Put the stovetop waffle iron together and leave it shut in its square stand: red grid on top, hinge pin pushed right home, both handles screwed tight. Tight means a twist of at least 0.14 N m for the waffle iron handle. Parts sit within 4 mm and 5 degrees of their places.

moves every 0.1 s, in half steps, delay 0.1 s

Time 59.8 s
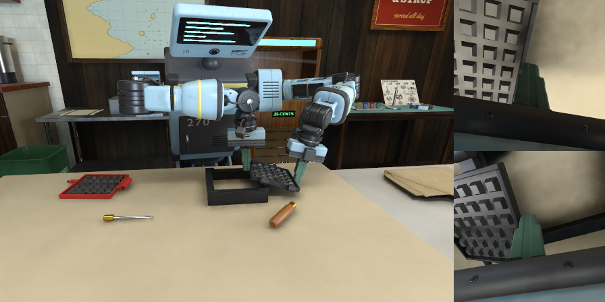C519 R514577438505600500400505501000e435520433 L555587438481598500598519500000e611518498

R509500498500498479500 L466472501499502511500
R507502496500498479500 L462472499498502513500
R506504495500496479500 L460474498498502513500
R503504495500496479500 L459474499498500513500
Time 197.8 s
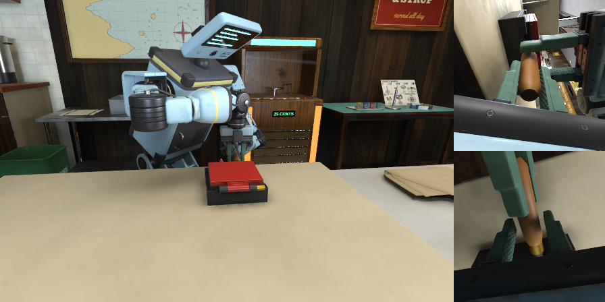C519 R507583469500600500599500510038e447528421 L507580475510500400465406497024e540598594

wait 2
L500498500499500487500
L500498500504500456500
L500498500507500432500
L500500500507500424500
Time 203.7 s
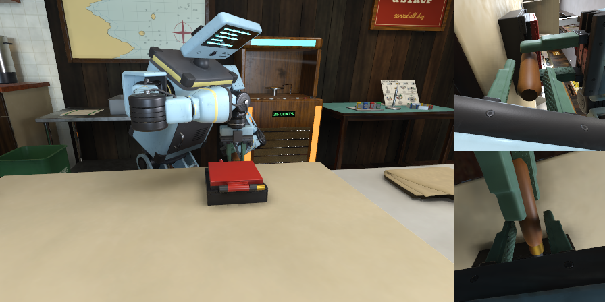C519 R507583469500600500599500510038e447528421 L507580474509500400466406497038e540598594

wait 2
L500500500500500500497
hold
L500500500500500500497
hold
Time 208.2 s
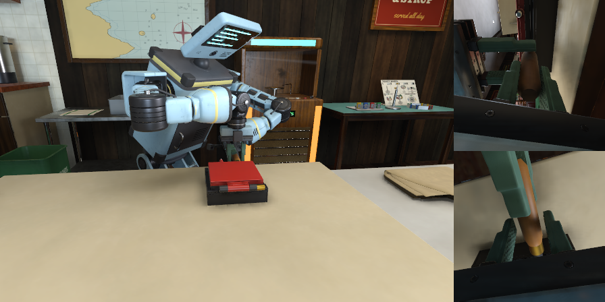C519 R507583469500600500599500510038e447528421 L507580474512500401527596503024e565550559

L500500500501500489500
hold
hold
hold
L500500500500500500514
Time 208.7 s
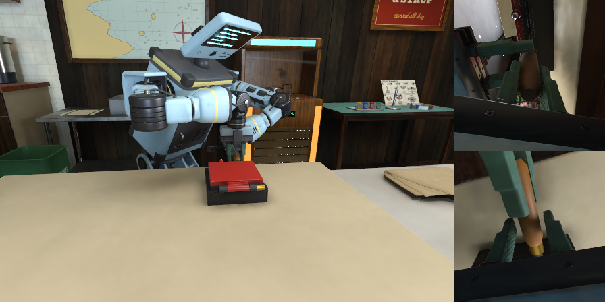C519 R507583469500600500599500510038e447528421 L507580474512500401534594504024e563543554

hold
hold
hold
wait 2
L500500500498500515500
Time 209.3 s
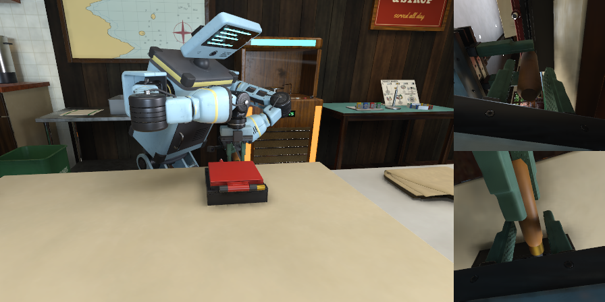C519 R507583469500600500599500510038e447528421 L507580474512500401534594504038e563543554

L500500500494500553500
L500500500492500585500
L501500501492500593500
L500500500490500592500
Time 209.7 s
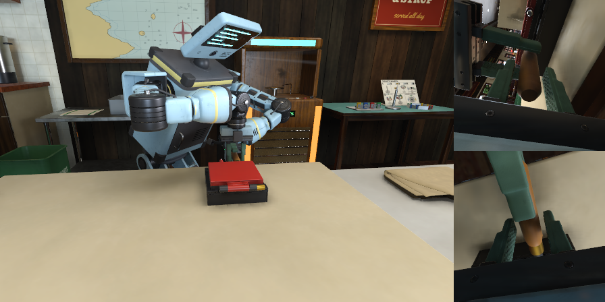C519 R507583469500600500599500510038e447528421 L507580474512500401498600500038e565550559

L500500500490500589500
L500502500489500587500
L500502500489500587500
L500500500490500589500
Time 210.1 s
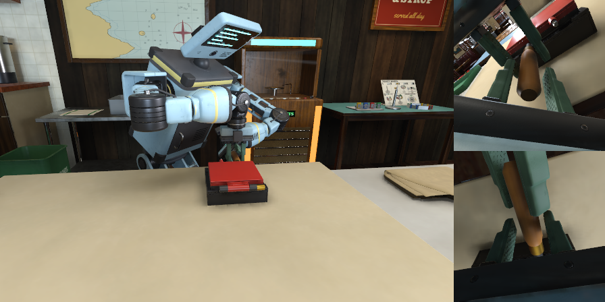C519 R507583469500600500599500510038e447528421 L507581474512501401429570492038e564564570

L501500501492500587500
L501500501492500585500
L499500501491500583500
L497500500489500582500
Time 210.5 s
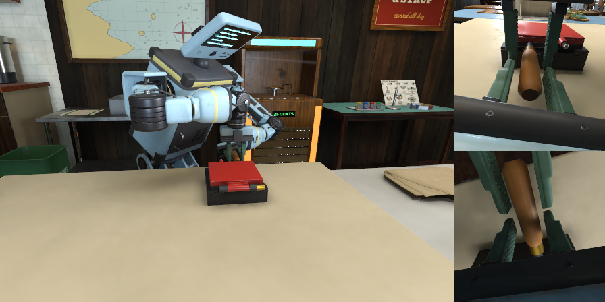C519 R507583469500600500599500510038e447528421 L507580474511502401402518490038e560576579

L500500500489500582500
L500500500492500582500
L500500500491500580500
L500498500491500577500
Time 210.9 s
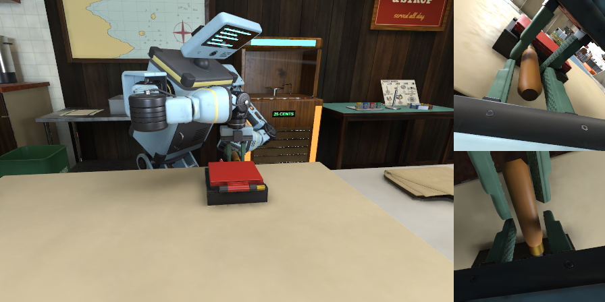C519 R507583469500600500599500510038e447528421 L507580474510502400411456491038e553587586

L499500501493500576500
L497500500491500577500
L500500500493500565500
L500500500497500532500
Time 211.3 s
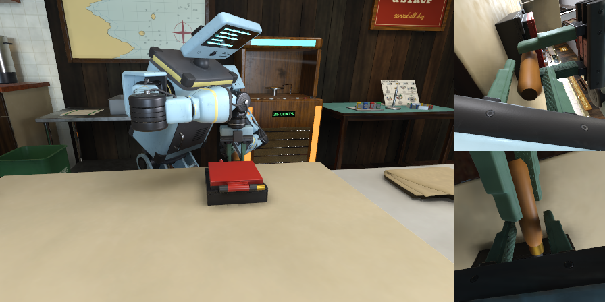C519 R507583469500600500599500510038e447528421 L507580474509501400452412495038e543596592

hold
L500500500500500500500
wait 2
L500500500500500500497
hold
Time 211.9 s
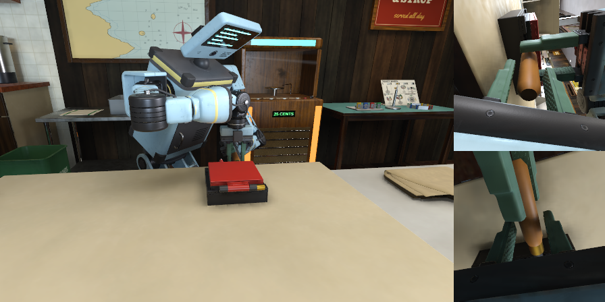C519 R507583469500600500599500510038e447528421 L507580474509500400466406497038e540598594

L500500500500500500497
hold
L500500500500500500497
hold
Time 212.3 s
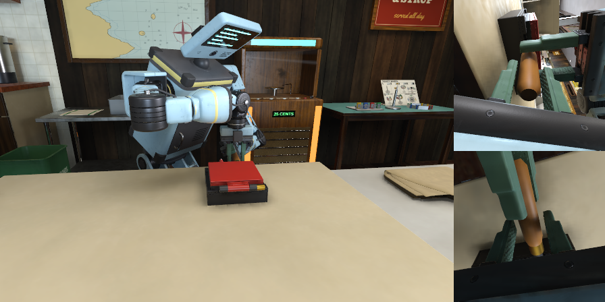C519 R507583469500600500599500510038e447528421 L507580474509500400466406497032e540598594

L500500500500500500497
hold
L500500500500500500497
hold
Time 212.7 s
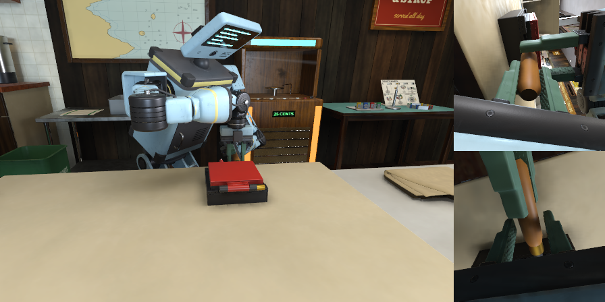C519 R507583469500600500599500510038e447528421 L507580474509500400466406497026e540598594

L500500500500500500497
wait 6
L500500500502500487500
L500500500504500456500
L500500500507500432500
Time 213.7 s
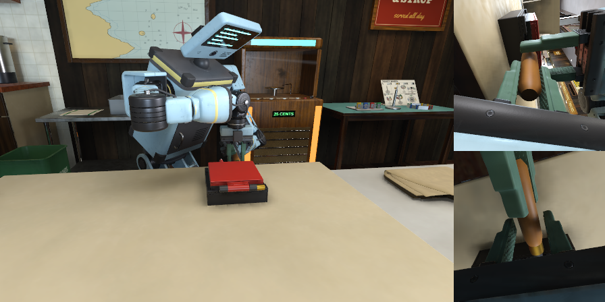C519 R507583469500600500599500510038e447528421 L507580474509500400464407496024e541597593

L500500500507500424500
L500500500506500422500
L500500500507500424500
L500500500507500424500
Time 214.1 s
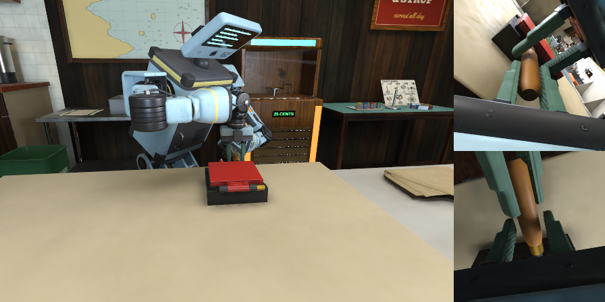C519 R507583469500600500599500510038e447528421 L507580474510501401419442491024e550590588

L500500500507500424500
L500500500507502424500
L500500500507502424500
L500500500509500423500
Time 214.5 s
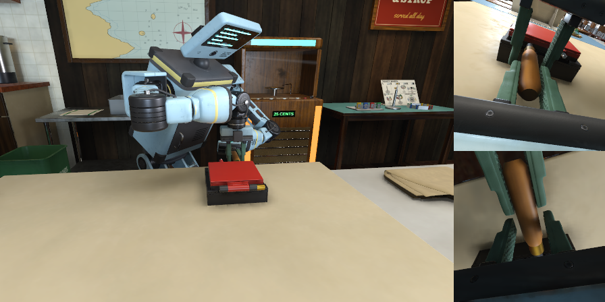C519 R507583469500600500599500510038e447528421 L507580474511502401401497489024e557582582

L500500500509500423500
L500500500506502422500
L500498500507502424500
L500500500507500424500
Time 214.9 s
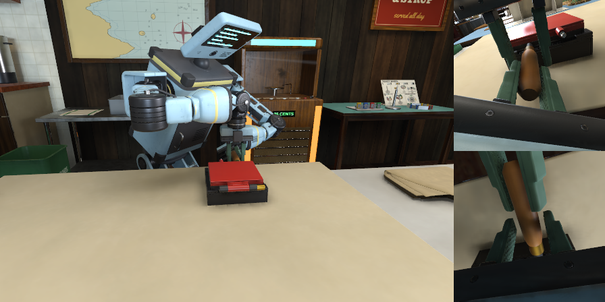C519 R507583469500600500599500510038e447528421 L507580474512501401417555491024e562572576

L500500500507500424500
L500500500509502423500
L500500500509502423500
L500500500507500427500
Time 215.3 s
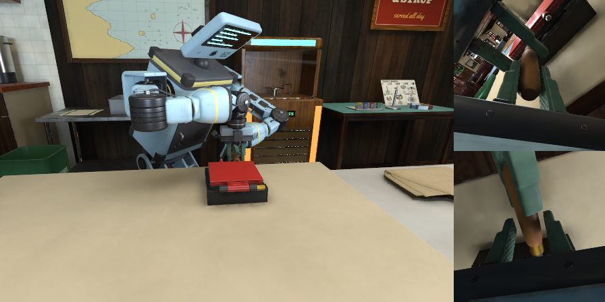C519 R507583469500600500599500510038e447528421 L507580474512500401462592496024e565563568

L500500500507500438500
L499500499506500449500
L500500500504500462500
L500500500503500470500
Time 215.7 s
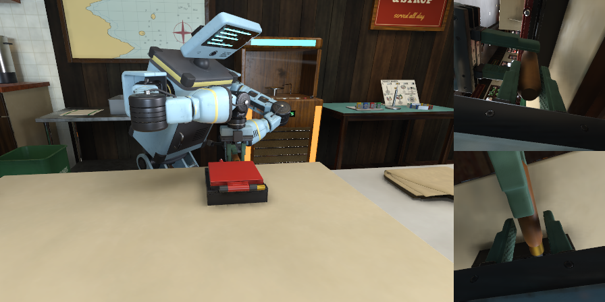C519 R507583469500600500599500510038e447528421 L507580474512500401505600501024e565554562

L500500500503500473500
L500500500503500473500
L500500500503500482500
hold
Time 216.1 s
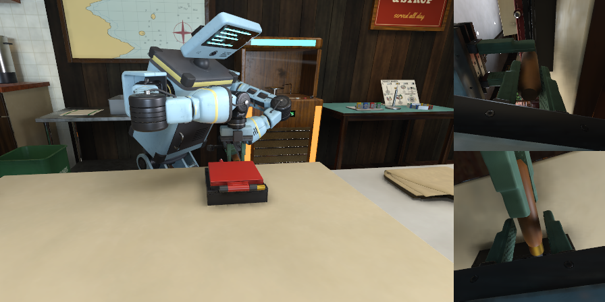C519 R507583469500600500599500510038e447528421 L507580474512500401531595504024e564545556

hold
L500500500500500500514
hold
hold
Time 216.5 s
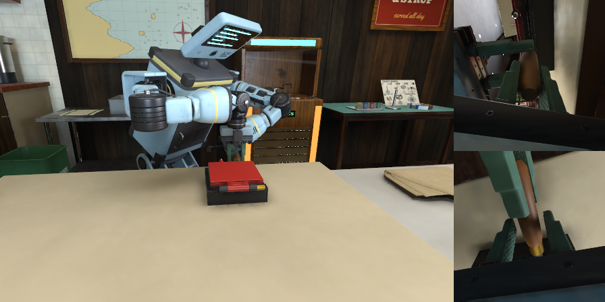C519 R507583469500600500599500510038e447528421 L507580474512499401534594504025e563543554

hold
hold
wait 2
L500500500500502500500e499490496
L501500501500504500500
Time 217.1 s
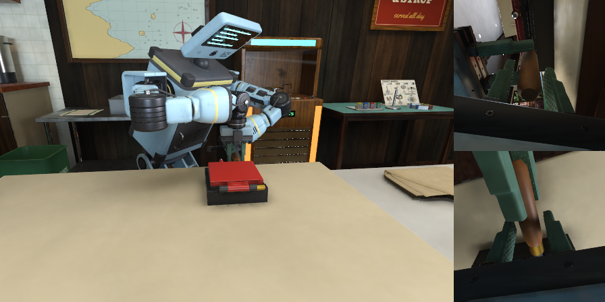C519 R507583469500600500599500510038e447528421 L507580474512500401534594504038e563543554

hold
hold
hold
L497500500499500523500
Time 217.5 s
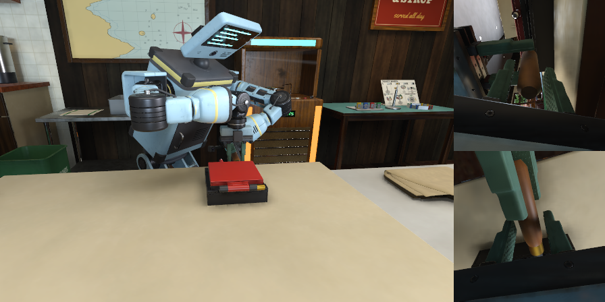C519 R507583469500600500599500510038e447528421 L507580475511500401534594503038e563542554

L497500500495500561500
L500500500492500585500
L501500501490500589500
L500500500490500589500
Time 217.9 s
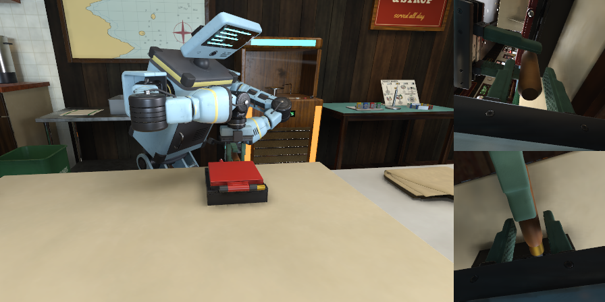C519 R507583469500600500599500510038e447528421 L507580474511500401487599499038e565550559

L500500500490500589500
L500502500490500589500
L500502500490500589500
L500500500490500589500
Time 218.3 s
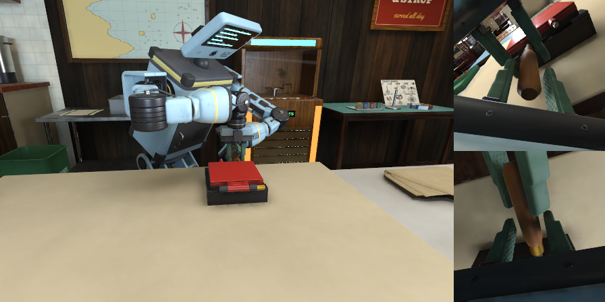C519 R507583469500600500599500510038e447528421 L507580474511501401433574493038e565563569

L501500501491500586500
L501500501491500583500
L499500501491500583500
L499500501491500583500
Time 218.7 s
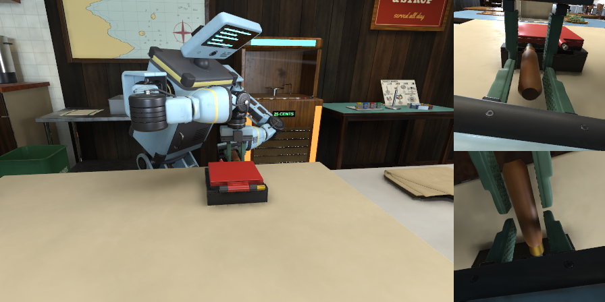C519 R507583469500600500599500510038e447528421 L507580474511501401402516490038e560576578

L500498500489500582500
L500498500491500580500
L500500500492500582500
L500500500491500583500
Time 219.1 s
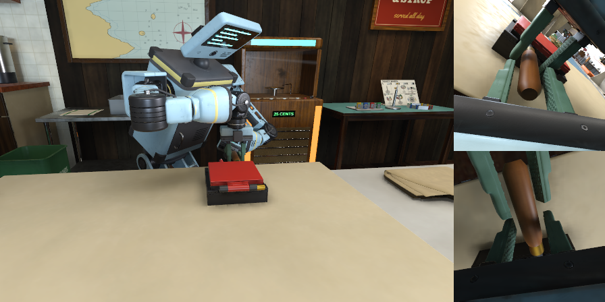C519 R507583469500600500599500510038e447528421 L507580475510500401416447491038e553587586

L500502500491500583500
L499502501492500582500
L497500500494500556500
L499498499497500521500
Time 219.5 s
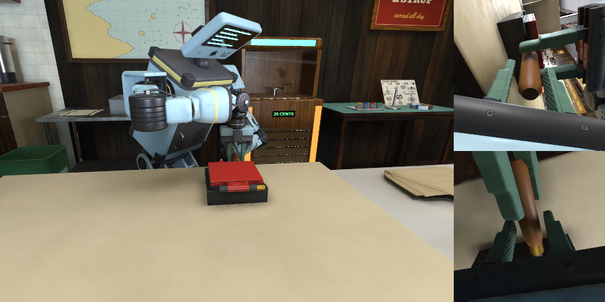C519 R507583469500600500599500510038e447528421 L507580475510500401462408496038e543596592

hold
hold
hold
L501500501500500500497
hold
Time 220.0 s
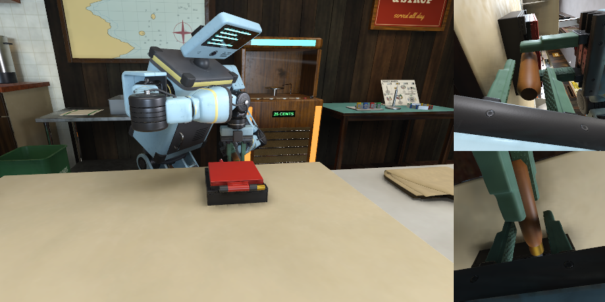C519 R507583469500600500599500510038e447528421 L507580474510500401466406497038e541597593

L500500500500500500497
hold
L500500500500500500497
hold
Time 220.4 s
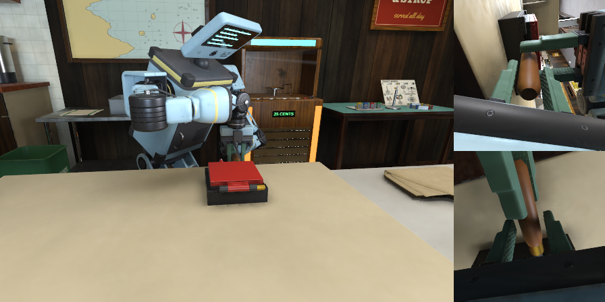C519 R507583469500600500599500510038e447528421 L507580474510500401466406497032e541597593

L500500500500500500497
hold
L500500500500500500497
hold
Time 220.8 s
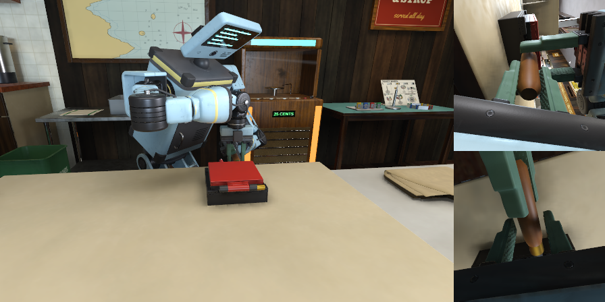C519 R507583469500600500599500510038e447528421 L507580474510500401466406497026e541597593

L500500500500500500497
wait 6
L500500500502500490500
L500500500504500459500
L500500500505500434500
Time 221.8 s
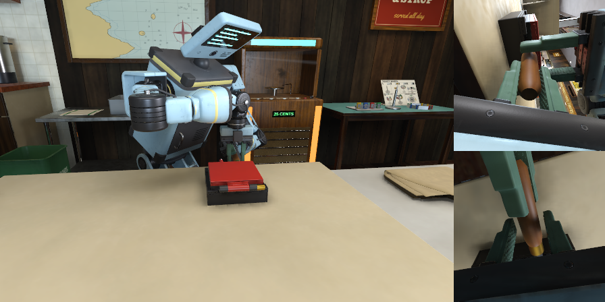C519 R507583469500600500599500510038e447528421 L507580475510500401463407496024e542597593

L500500500507500424500
L500500500507500424500
L500500500507500424500
L500500500506500422500
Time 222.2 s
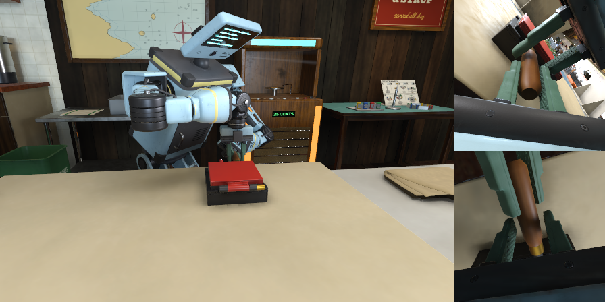C519 R507583469500600500599500510038e447528421 L507580474511500401420440491024e550590588

L499500499506500422500
L499500499507500424500
L500500500507502424500
L500500500509502423500
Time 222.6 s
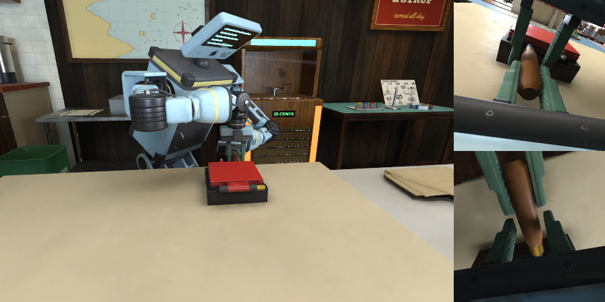C519 R507583469500600500599500510038e447528421 L507580474511500401401496489024e557582582

L500500500509500423500
L500500500507500424500
L500500500507502424500
L500500500507502424500
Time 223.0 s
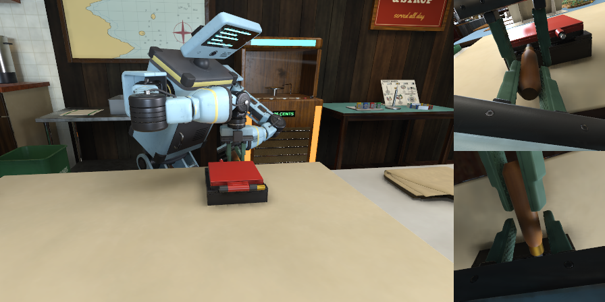C519 R507583469500600500599500510038e447528421 L507580474511500401416553491024e562572576

L500500500507500424500
L500500500509500423500
L500500500509500423500
L500500500507500427500
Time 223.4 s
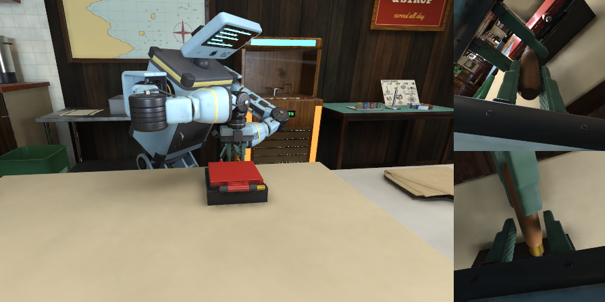C519 R507583469500600500599500510038e447528421 L507580474511500401460592496024e565562569

L500500500507502435500
L500500500505502445500
L500500500505500458500
L500500500505500469500
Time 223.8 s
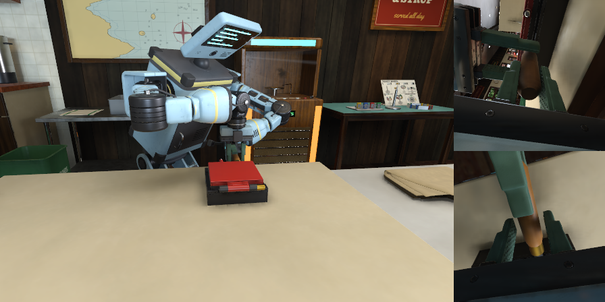C519 R507583469500600500599500510038e447528421 L507580474511500401509600501024e565553562

L500500500502500475500
L500500500502500475500
L500500500503500482500
hold
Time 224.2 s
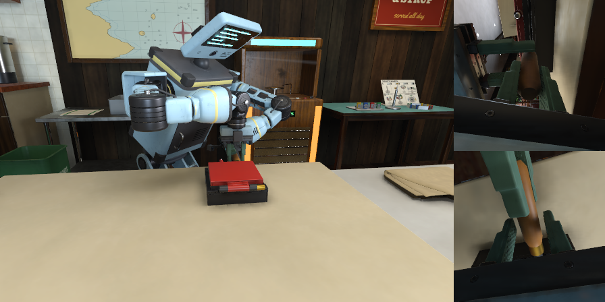C519 R507583469500600500599500510038e447528421 L507580474511500401531595503024e564546556

hold
L500500500500500500514
hold
hold
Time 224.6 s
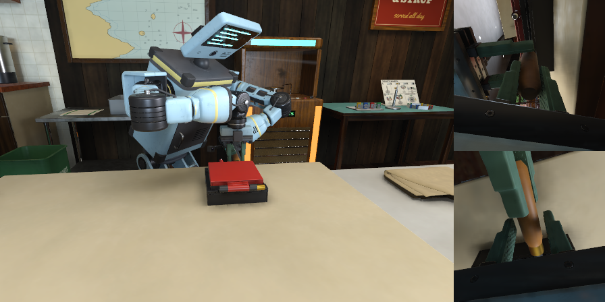C519 R507583469500600500599500510038e447528421 L507580474511500401534594504025e563543554

hold
hold
L500500500498500513500
L500500500496500549500
